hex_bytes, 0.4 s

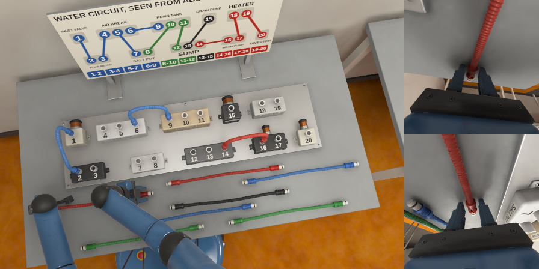R -222 1342 52, 43 90 6, -16 1 99, 33. L -600 1342 -7, -42 90 -7, 16 0 -99, 33. Base. Camera 1361, 0 98 21, 100 0 0

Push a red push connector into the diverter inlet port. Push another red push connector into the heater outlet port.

800800800800800800FFF800800800800800800FFF800800800
